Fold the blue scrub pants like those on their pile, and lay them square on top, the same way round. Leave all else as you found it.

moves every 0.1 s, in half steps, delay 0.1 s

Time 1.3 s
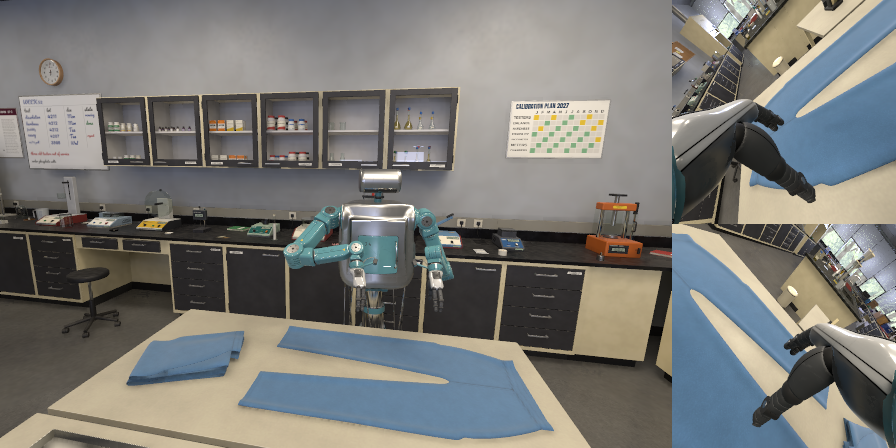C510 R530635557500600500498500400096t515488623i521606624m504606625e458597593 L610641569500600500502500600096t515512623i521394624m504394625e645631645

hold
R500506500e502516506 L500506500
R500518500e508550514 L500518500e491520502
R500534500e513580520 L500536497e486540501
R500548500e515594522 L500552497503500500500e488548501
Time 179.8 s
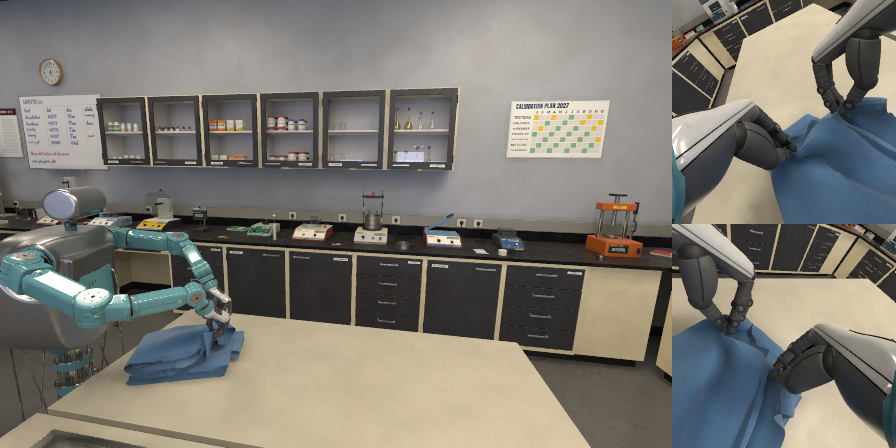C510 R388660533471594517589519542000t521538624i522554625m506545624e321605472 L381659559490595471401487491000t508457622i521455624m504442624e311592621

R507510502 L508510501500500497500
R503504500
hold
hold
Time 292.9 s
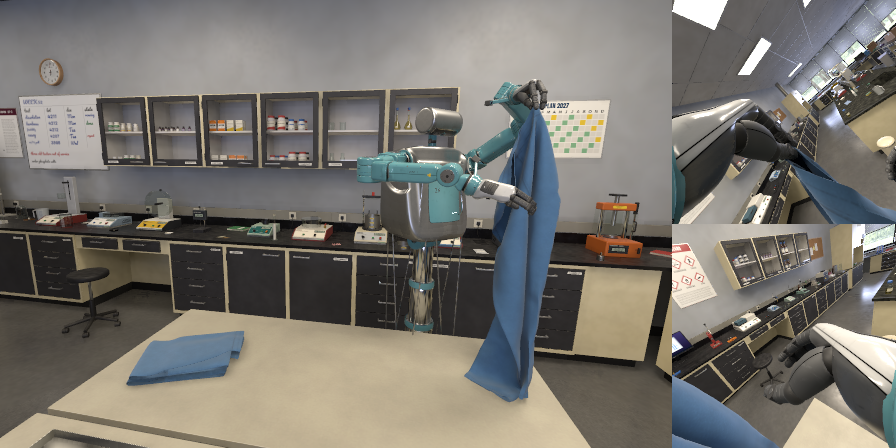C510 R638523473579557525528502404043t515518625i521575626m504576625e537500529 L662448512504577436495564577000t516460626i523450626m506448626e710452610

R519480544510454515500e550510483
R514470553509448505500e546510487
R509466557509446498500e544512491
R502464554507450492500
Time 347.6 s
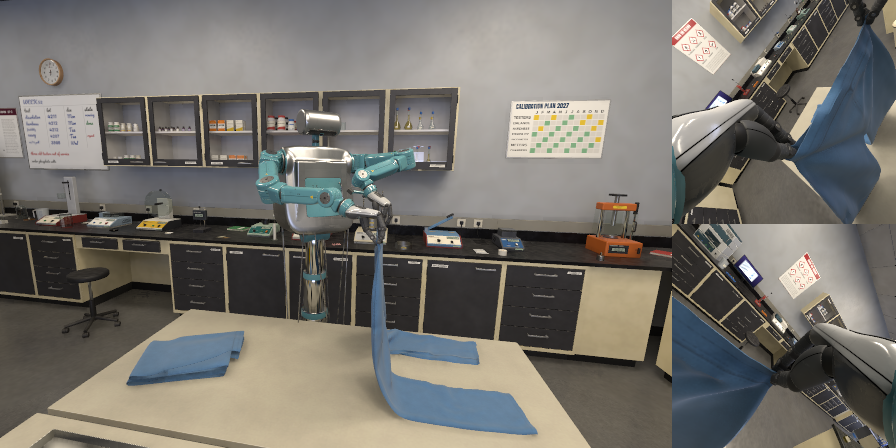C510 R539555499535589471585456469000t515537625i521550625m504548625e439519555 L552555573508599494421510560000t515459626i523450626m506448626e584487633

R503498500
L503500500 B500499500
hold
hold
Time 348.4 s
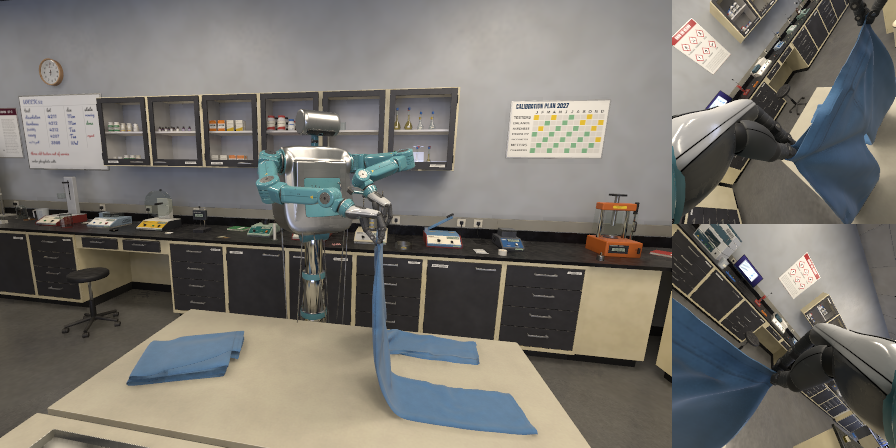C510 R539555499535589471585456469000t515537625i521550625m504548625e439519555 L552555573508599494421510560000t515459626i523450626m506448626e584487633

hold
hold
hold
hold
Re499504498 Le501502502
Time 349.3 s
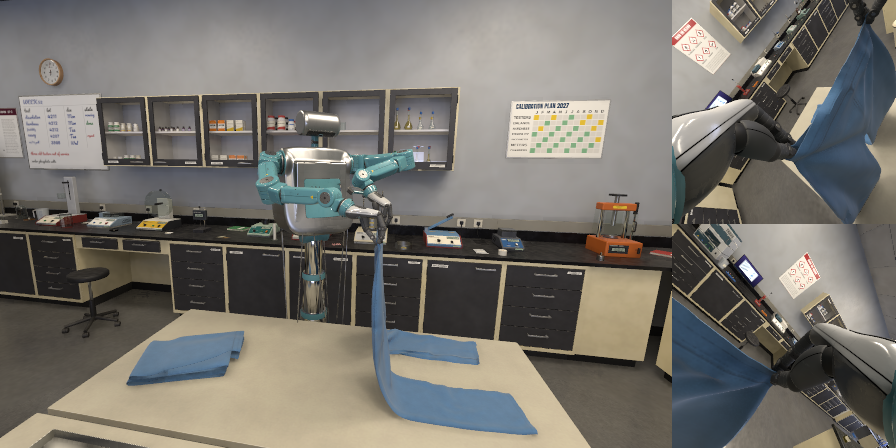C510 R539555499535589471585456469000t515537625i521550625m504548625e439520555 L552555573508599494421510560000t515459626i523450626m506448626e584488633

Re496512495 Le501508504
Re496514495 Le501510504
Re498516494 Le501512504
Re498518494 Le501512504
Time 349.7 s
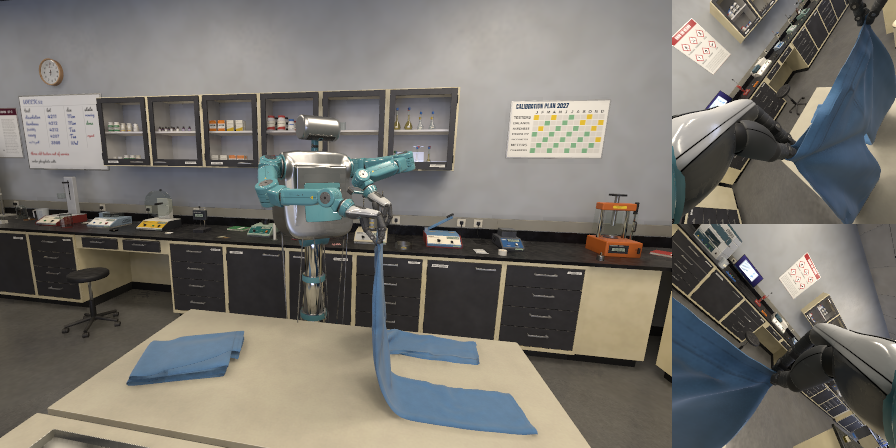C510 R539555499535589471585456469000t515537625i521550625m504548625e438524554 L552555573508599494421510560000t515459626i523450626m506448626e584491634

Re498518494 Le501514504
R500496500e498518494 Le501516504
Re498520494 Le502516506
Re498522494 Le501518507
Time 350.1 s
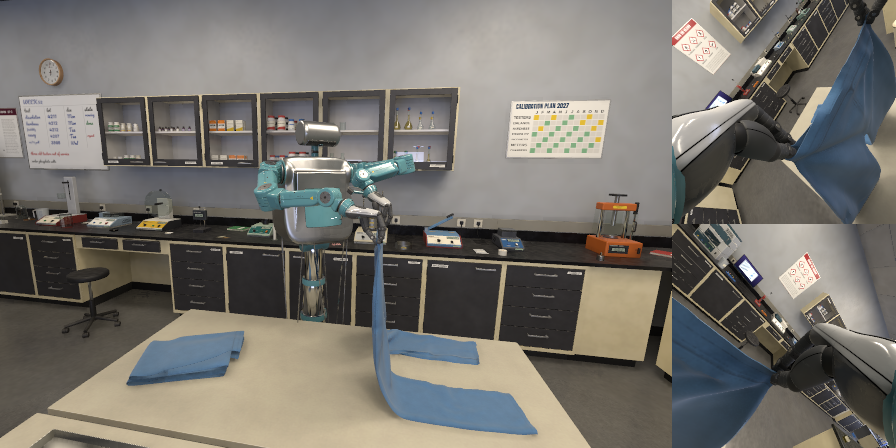C510 R539555499535589471585456469000t515537625i521550625m504548625e438527553 L552555573508599494421511560000t516459626i523450626m506448626e585494635

Re499522493 Le501518507
Re501524494 L500498500e499520506
Re501522494 Le499520506
Re501522494 Le499520506
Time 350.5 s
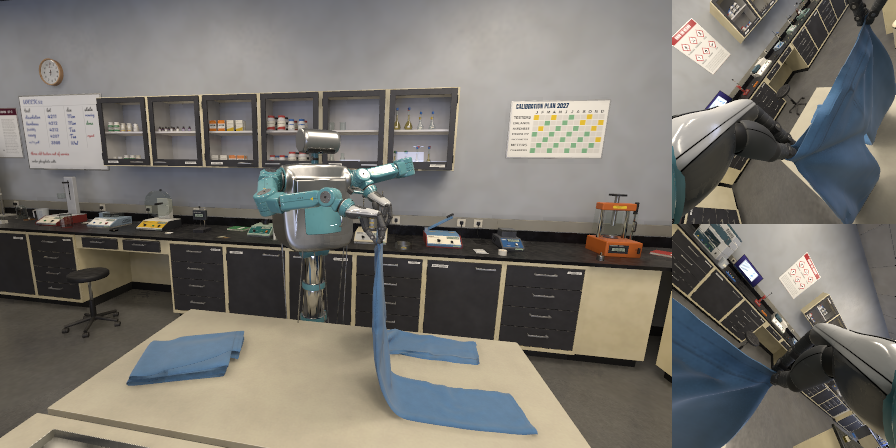C510 R539555499535589471585456469000t515537625i521550625m504548625e438533551 L552555573508599494421510560000t516459626i523450626m506448626e585499636

Re501522494 Le499520506
Re501520494 Le499520506
Re503520495 Le499522506
Re503522495 Le498522504
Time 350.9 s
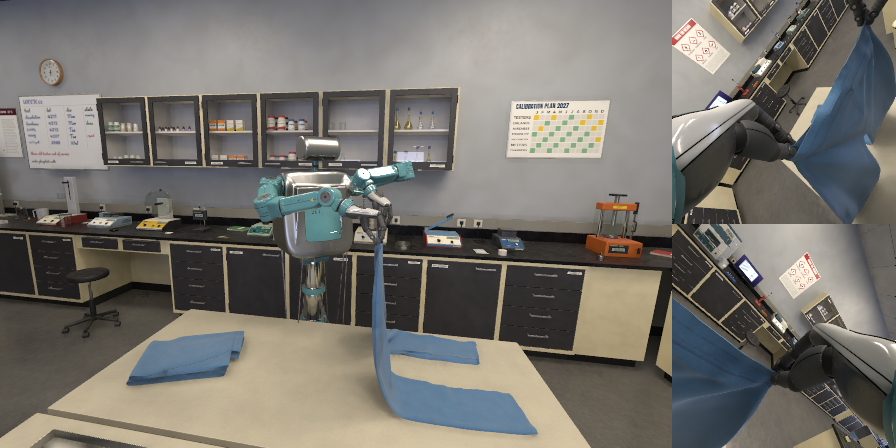C510 R539555499535589471585456469000t515537625i521550625m504548625e438538550 L552555573508599494421510560000t516459626i523450626m506448626e585503637

Re503522495 Le498522504
Re503520495 Le498522504
Re505520496 Le498520504
Re505518496 Le498520504
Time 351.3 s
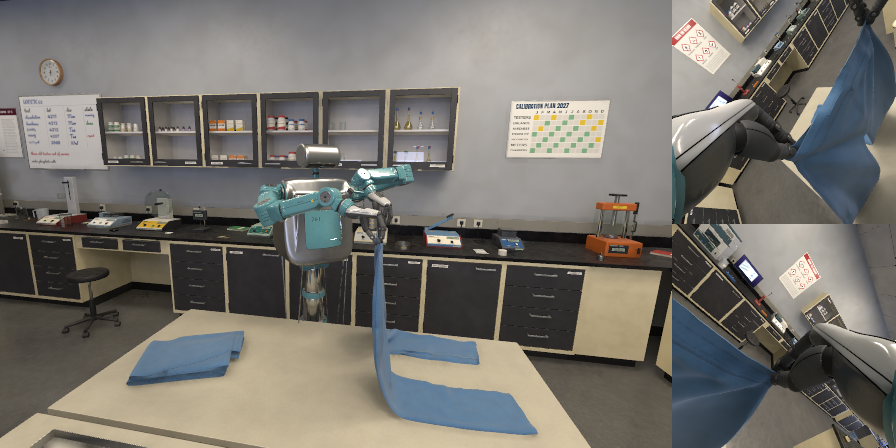C510 R539555499536589471585456469000t515537625i521550625m504548625e439542549 L552555573508599494421510560000t516459626i523450626m506448626e584508638

Re505518496 L498498501e497520502
Re505518496 Le497520502
Re505518496 Le497520502
Re505518496 L500500500e497522502
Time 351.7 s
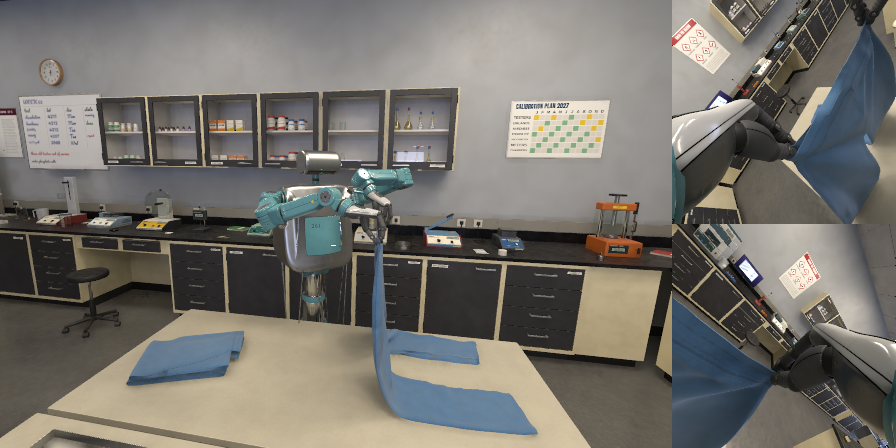C510 R539555499536589471585456469000t515537625i521550625m504548625e440546549 L552555573508599494421510560000t516459626i523450626m506448626e584512639

Re506518495 Le497522502
Re508520497 Le496522501
Re508518497 Le496522501
Re508518497 Le496522501
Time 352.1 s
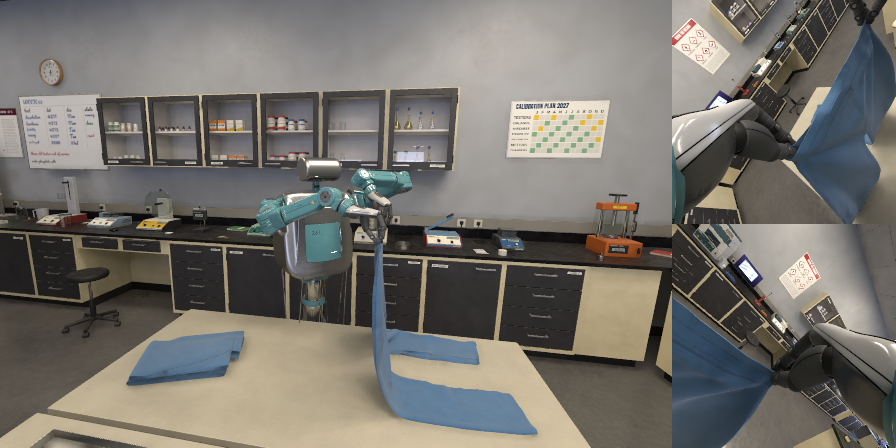C510 R539555499535589471585456469000t515537625i521550625m504548625e441550548 L552555573508599494421510560000t516459626i523450626m506448626e583517639

Re508518497 Le494522502
R500500500e508518497 Le494524502
Re508518497 Le494524499
Re506514498 Le494518499
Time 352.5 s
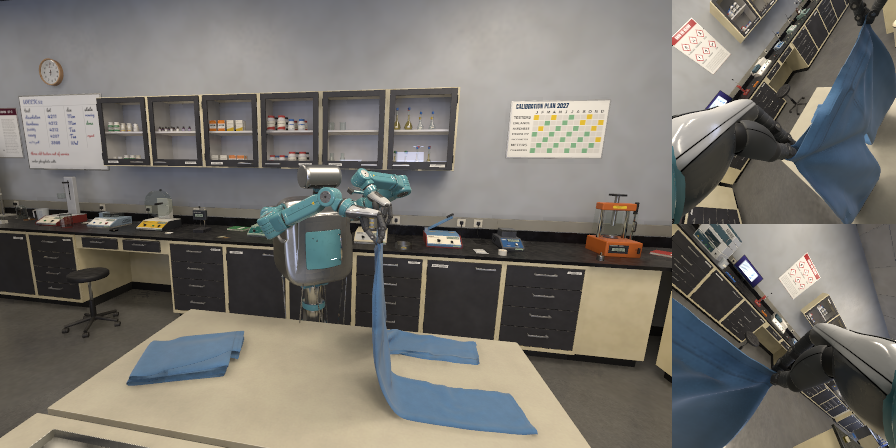C510 R539555499535589471585456469000t515537625i521550625m504548625e443554547 L552555573508599494421510560000t516459626i523450626m506448626e582522639

Re506512498 Le497514500
Re506510498 Le497514500
L500502500
Re504508499 Le497510500
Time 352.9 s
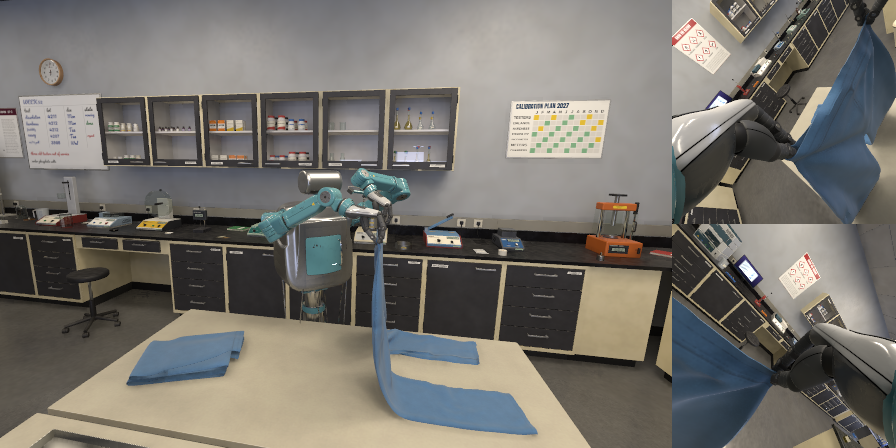C510 R539555499536589471585456469000t515537625i521550625m504548625e444556547 L552555573508599494421510560000t516459626i523450626m506448626e581525639

R500502500
Re504508499 Le499510498
hold
hold
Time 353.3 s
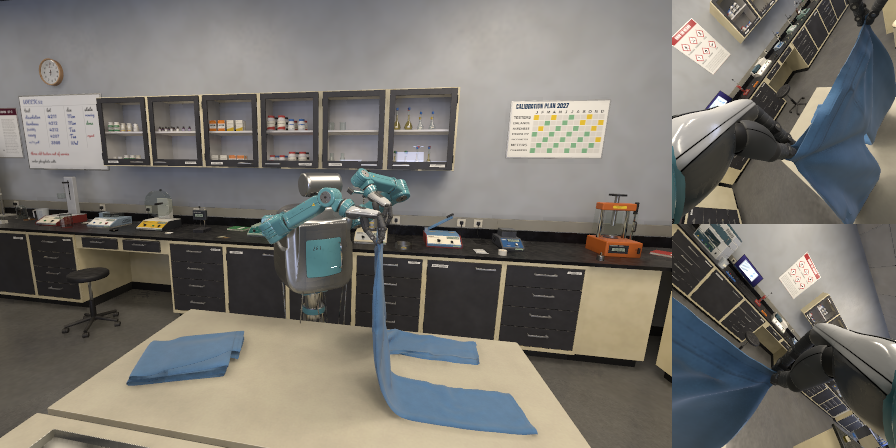C510 R539555499535589471585456469000t515537625i521550625m504548625e444557547 L552555573508599494421510560000t516459626i523450626m506448626e581526639

hold
hold
hold
hold
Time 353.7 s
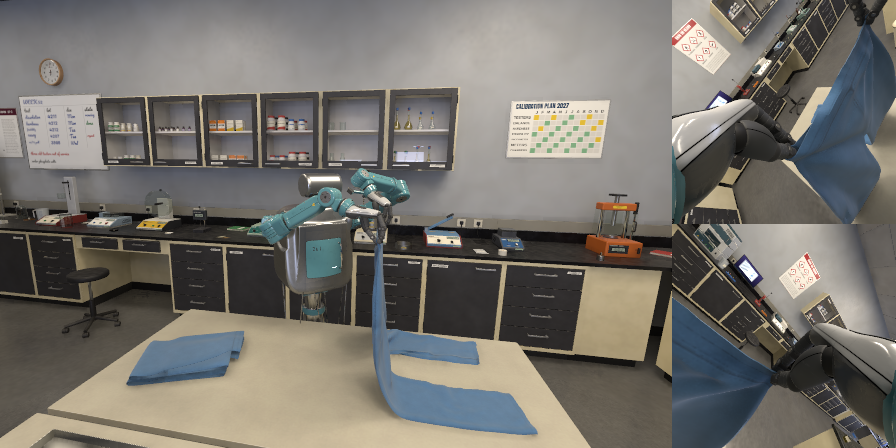C510 R539555499535589471585456469000t515537625i521550625m504548625e444557547 L552555573508599494421511560000t516459626i523450626m506448626e581526639

R491508502 L491510502
R482518504 L482518504e493494501
R475524504 L477524506e488486504
R472526504 L474524505e485480507
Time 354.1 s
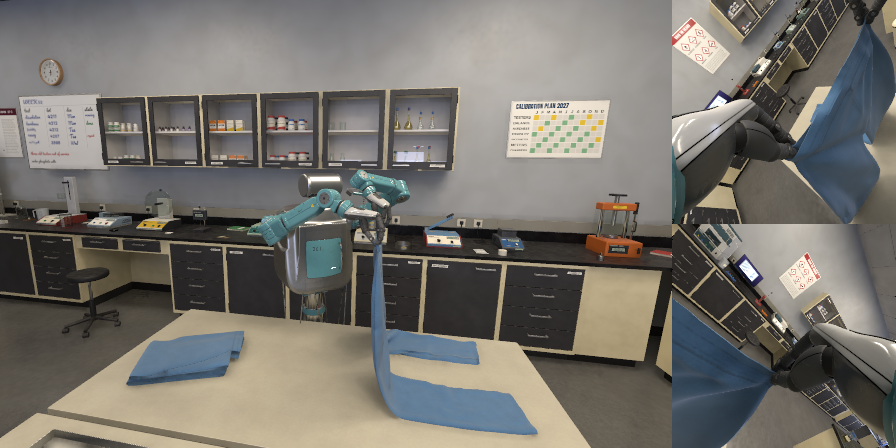C510 R537558499535589471585456469000t515537625i521550625m504548625e440560545 L550558573509599494421511560000t516459626i523450626m506448626e579525639

R472528507 L471526508e482478504
R471530508 L469530509e481478502
R468534508 L468532508e480480500
R465536507 L465534507e481488492
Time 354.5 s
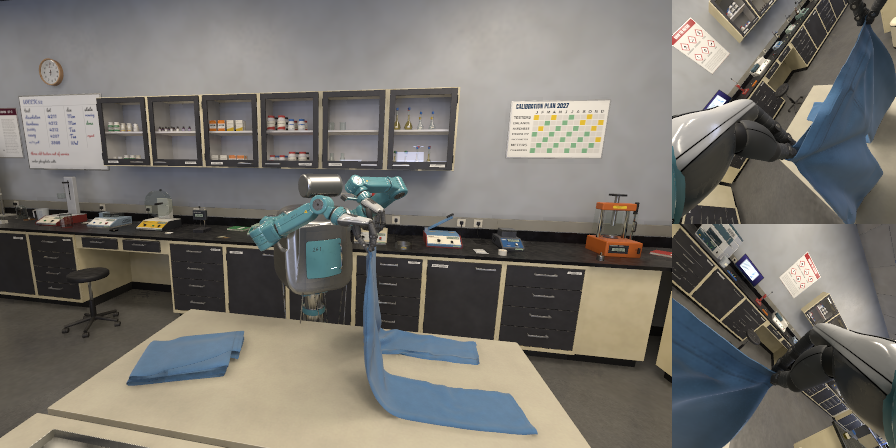C510 R531563501536589471584456469000t515537625i521550625m504548625e434564544 L545563575509599494421511560000t516459626i523450626m506448626e577522640

R463538509 L463538509
R462538507 L463540509
R461540508 L462540510
R459540509 L459540509
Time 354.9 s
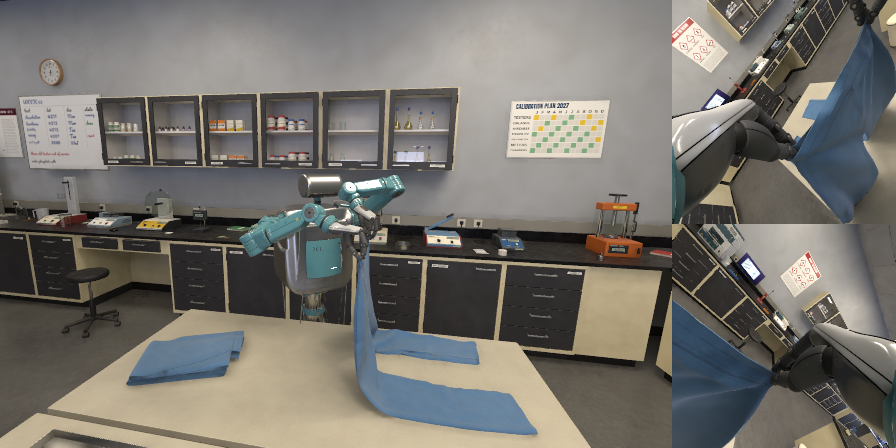C510 R523572502536589471584456469000t515537625i521550625m504548625e422571544 L536572576509599494421511560000t516459626i523450626m506448626e572521635

R459542509 L459542509
R459544509 L459542509
R459544509 L457544511
R457544511 L457544511
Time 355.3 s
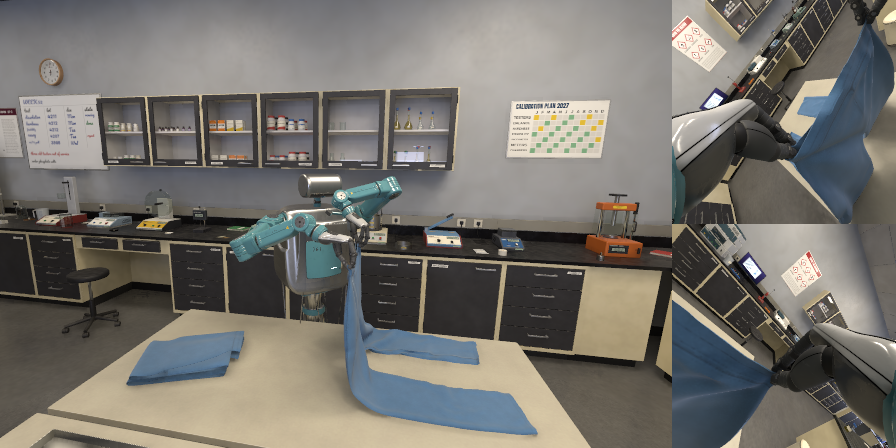C510 R515580504536589471584456469000t515537625i521550625m504548625e414576545 L529580578509599494421511560000t516459626i523450626m506448626e568522631

R456544509 L456544509e466506473
R456544509 L456544509
R458544508 L457542511
R459542509 L459542509
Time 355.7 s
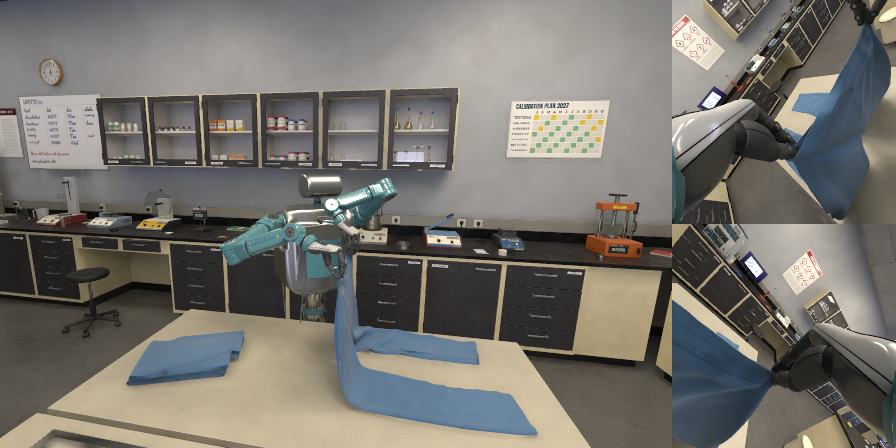C510 R506589506536589471585456469000t515537625i521550625m504548625e404580549 L520589580509599494421511560000t516459626i523450626m506448626e560524625

R459542509 L459542509e471528467
R459542509 L459542509e475544461
R461542508 L462540510e477550462
R462540510 L463540509
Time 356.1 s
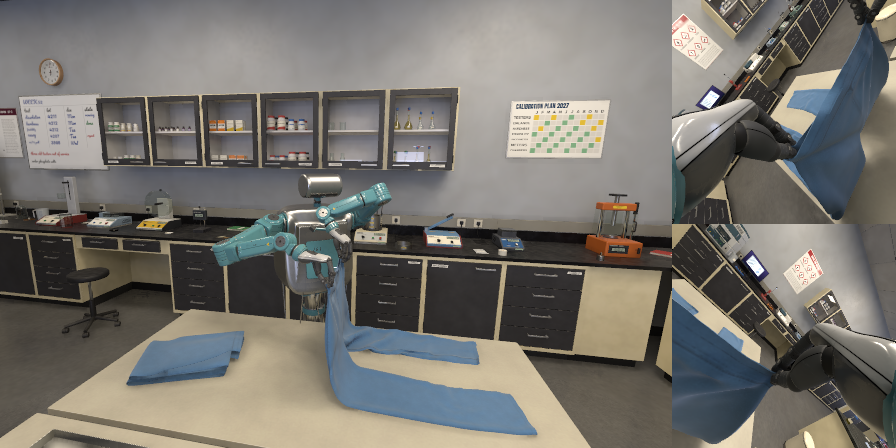C510 R497598508536589471585456469000t515537625i521550625m504548625e394583553 L511598582508599494421511560000t516459626i523450626m506448626e553530617

R463538509 L463538509
R465536507 L463536509
R468534508 L466534509e473534478
R469532506 L469532506e480544478
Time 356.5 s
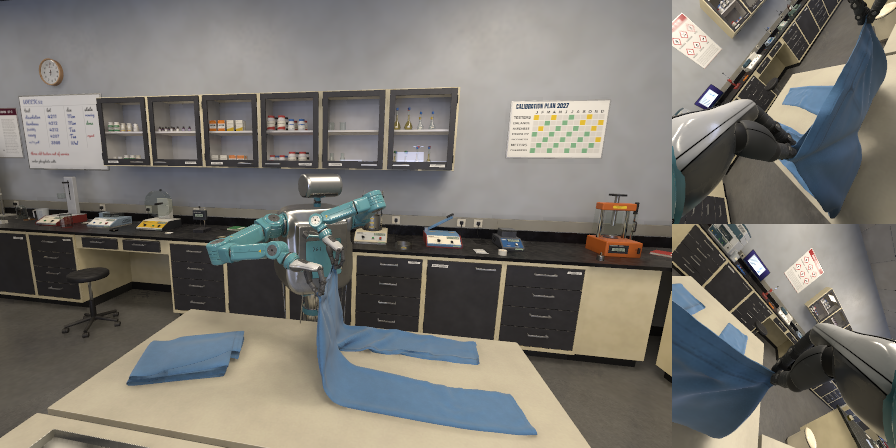C510 R489607510536589471585456469000t515537625i521550625m504548625e384583559 L502607584509599494421511560000t516459626i523450626m506448626e545539610

R472530507 L472528507e481538482
R474526505 L474526505
R474524505 L477524506
R479520506 L479522506e484526490
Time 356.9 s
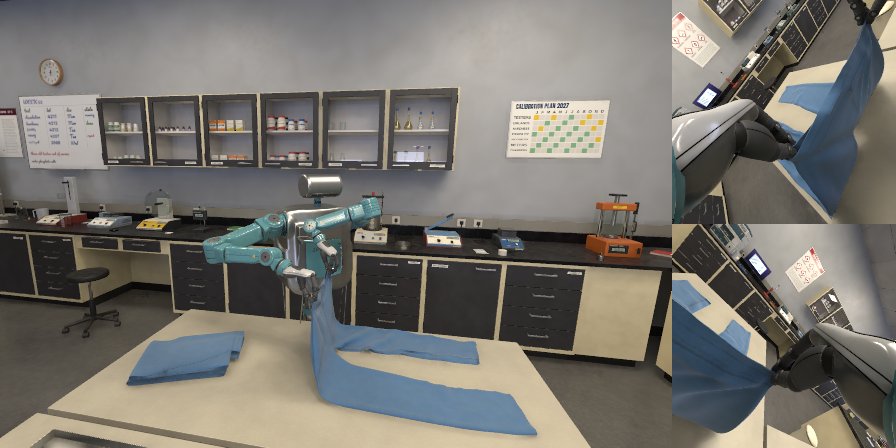C510 R483613511536589471585456469000t515537625i521550625m504548625e379582563 L496613585509599494421511560000t516459626i523450626m506448626e539545607

R488512504 L488512504e494524492
R497504500 Le500510497
L500500500
hold
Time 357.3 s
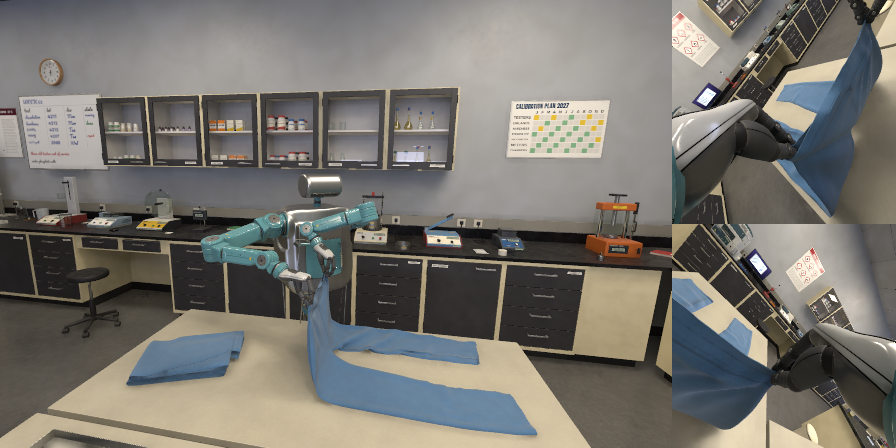C510 R481615512535589471585456469000t515537625i521550625m504548625e378582564 L494615586508599494421510560000t516459626i523450626m506448626e538549606

hold
hold
hold
hold
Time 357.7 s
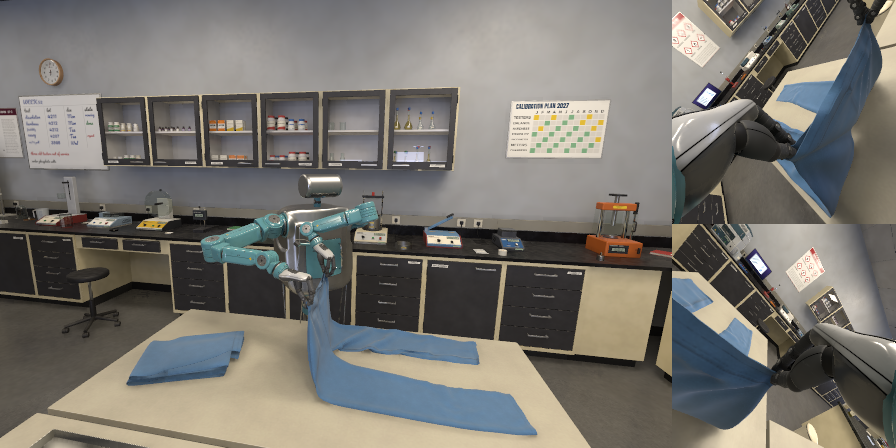C510 R481615512535589471585456469000t515537625i521550625m504548625e378582564 L494615586508599494421510560000t516459626i523450626m506448626e538549606

hold
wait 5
L503500500
R503500500 L504500499 B499499500
R507500499 L504500499 B498498500
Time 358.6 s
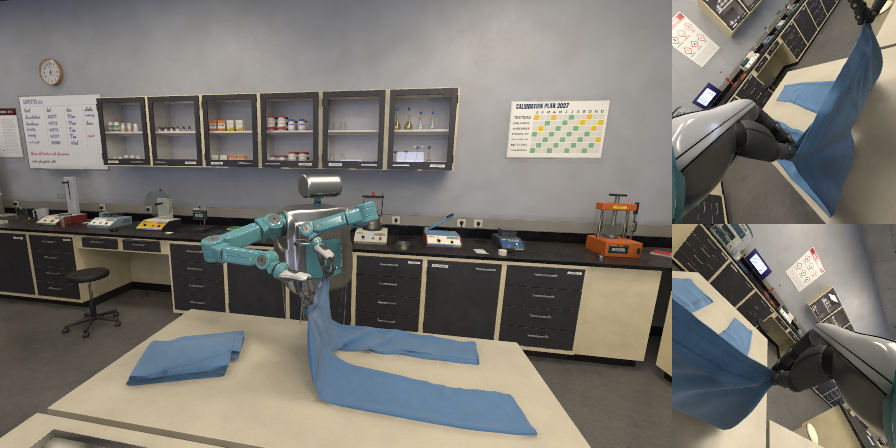C510 R481615512535589471585456469000t515537625i521550625m504548625e378582564 L495615586508599494421510560000t516459626i523450626m506448626e539548606

R507500499 L506500501 B498497500
R509500498 L509500498 B497496500
R510500497 L513500497 B496495500
R513500497 L513498497 B496495500
